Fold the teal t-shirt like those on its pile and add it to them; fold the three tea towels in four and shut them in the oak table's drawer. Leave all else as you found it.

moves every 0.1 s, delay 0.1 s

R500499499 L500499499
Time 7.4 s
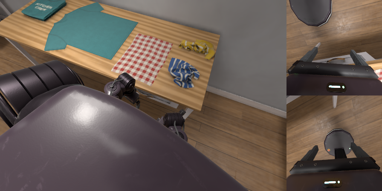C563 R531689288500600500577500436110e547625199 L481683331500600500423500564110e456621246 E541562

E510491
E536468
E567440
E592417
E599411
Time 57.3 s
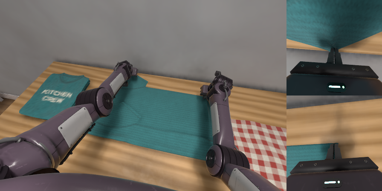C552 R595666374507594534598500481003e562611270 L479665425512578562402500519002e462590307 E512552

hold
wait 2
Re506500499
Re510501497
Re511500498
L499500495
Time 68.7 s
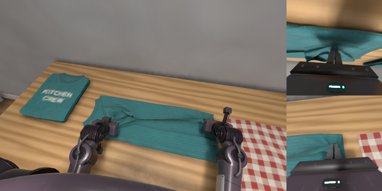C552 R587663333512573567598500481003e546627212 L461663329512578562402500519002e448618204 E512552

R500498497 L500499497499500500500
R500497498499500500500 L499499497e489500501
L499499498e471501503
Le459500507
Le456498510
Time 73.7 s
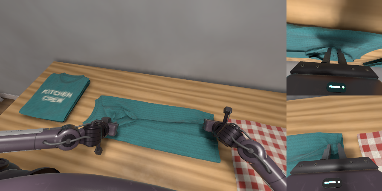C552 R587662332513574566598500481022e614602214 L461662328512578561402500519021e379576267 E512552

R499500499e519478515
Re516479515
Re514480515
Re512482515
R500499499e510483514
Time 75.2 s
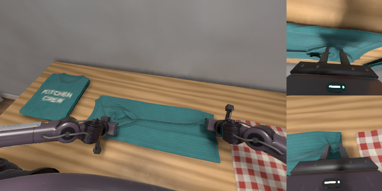C552 R588659330511581558598500481034e628577233 L460659326511584553402500519034e379573269 E512552

R502482498490500502500 L495483500491500502500
R503482499489500502500 L494483502491500502500
R504482499489500502500 L494482504492500502500
R506483499491500502500 L495483505493500502500
R506484499492500501500 L495485505494500502500
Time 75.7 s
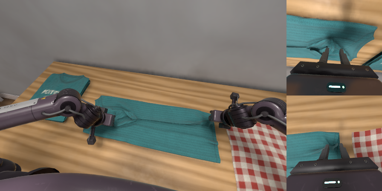C552 R590650329508591541598500481034e627576240 L457649327508591540402500519034e382574274 E512552

R504488499494500501500 L496489504495499501500
R502492499496500501500 L497493503497499501500
L499496501
R500498499
R500499499
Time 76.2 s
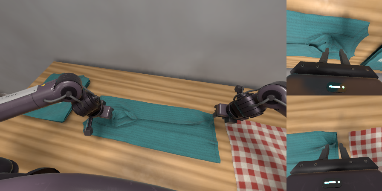C552 R592645329506594534598500481034e626575243 L456645329506594534402500519034e383574277 E512552

hold
hold
R500496499 L500496500
R500490499e499490503 L500490499e501490502
R500483499e499481503 L500483499e501481502
R500477499500500500500e499479503 L500477499e501479502
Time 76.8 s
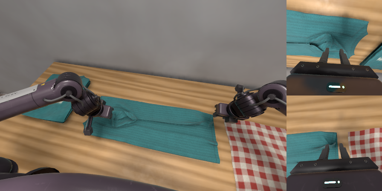C552 R592645329506594534598500481034e626576243 L456645329506594534402500519034e383575277 E512552

R500475498e499480503 L499475498e501481502
R499477499e499481503 L500477499e501482502
R500480499e499482502 L500480499e501483502
R500481499e499483502 L500481499e501483501
R500481499e499482502 L500481499e501483501
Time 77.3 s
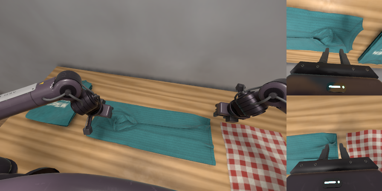C552 R592643329506594533598500481034e626574243 L456643329506594534402500519034e383573277 E512552

R499481499e499482502 L500482499e501482501
R500480499e499481502 L499480499e501481501
R500479499e499481502 L499479499e501481501
R500481499e499481502 L500481499e501482501
R499486499e499483502 L500486499e501483501
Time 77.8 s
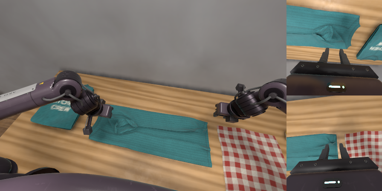C552 R592644329506594533598500481034e626574243 L456644329506594534402500519034e383573277 E512552

R500493499e499491502 Le502491500
R500498499 L500498499
hold
hold
hold
hold
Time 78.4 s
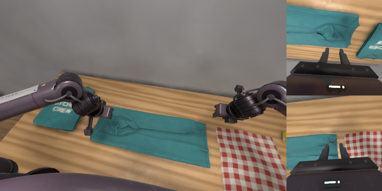C552 R592645329506594533598500481034e626575243 L456645329506594534402500519034e383574277 E512552

B500494500
B500482500
B500468500
B500458500
B500451500
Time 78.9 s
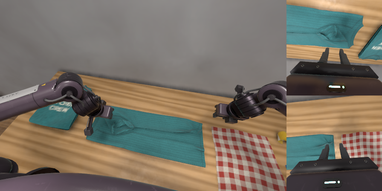C552 R593645329507594533598499481034e627575243 L457646328507594534402500519034e384574277 E512552

B500450500
B500454500
B500463500
B500474500
B500488500
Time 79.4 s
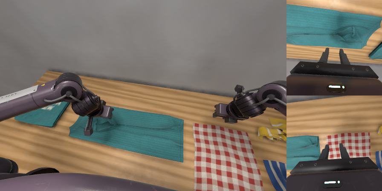C552 R591645329506594533598501481034e624575244 L455645329506594534402499518034e381574277 E512552

hold
hold
hold
hold
hold
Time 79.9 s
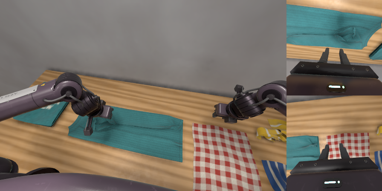C552 R592645329507594533598500481034e627575243 L456645329506594534402500519034e384574277 E512552

hold
hold
hold
hold
R497501500 L503502497
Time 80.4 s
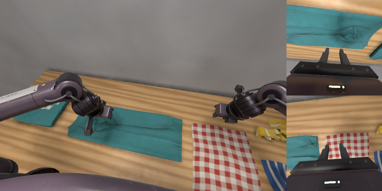C552 R592645329506594533598500481034e626575243 L456645329506594534402500519034e383574277 E512552

R495505502499500500500 L509505494499500500500
R492510505497500501500 L518510489497500501500e515512517
R488514508497500501500 L526514485495500501500e521512525
R485518510496500500500 L532517483494500501500e527510531
R483519511495500500500 L535519480494500501500e533508534
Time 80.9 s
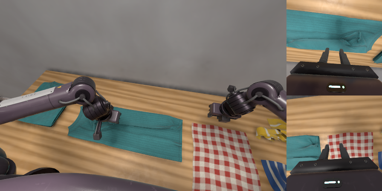C552 R586652333506596528598500481034e622579251 L467652323505596527402500519034e392579287 E512552

R482519511496500501500 L536520480494500501500e536505534
R482519510496500501500 L537520480494500501500e541501534
R483518509495500501500 L538518480494500501500e544497533
R483518509495500501500 L538518480494500501500e547495530
R483519508496499501500 L539518482493500501500e549494526
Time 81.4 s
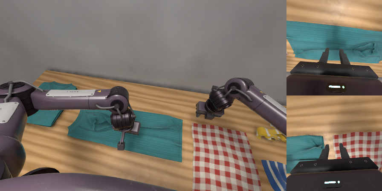C552 R577663339504598519598500481034e612585263 L488663312503599516402500518034e414579305 E512552

R483518509496499501500 L539518483494500501500e548503517
R483517509496500501500 L539518483495500501500e545513508
R483517507496500501500 L539518483496500500500e543516503
R484516507496500500500 L539517483497500500500e542515500
R484516508497500500500 L539516484498500500500e543514497
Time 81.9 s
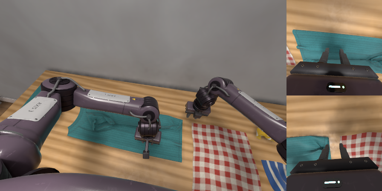C552 R568673343502599511598500482034e602588270 L508673305501600508402500518034e435583310 E512552

R484516508497500501500 L540516484498500500500e543513494
R484516507496500501500 L541516485497500500500e543512491
R485515507496500501500 L541516486497500500500e543510488
R485515506497500500500 L540515486498500500500e541512484
R486513505498500500500 L536513487498500500500e537511482
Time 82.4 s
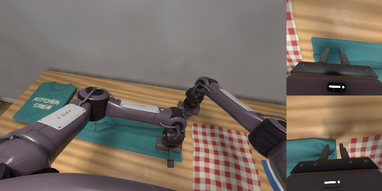C552 R560682348501600504598500482034e588590279 L531682297500600502402500518034e459590307 E512552

R488510504498500500500 L531511489
R492507502498500500500 L522507493
R494504501 L512504495499500500500
L504501498
hold
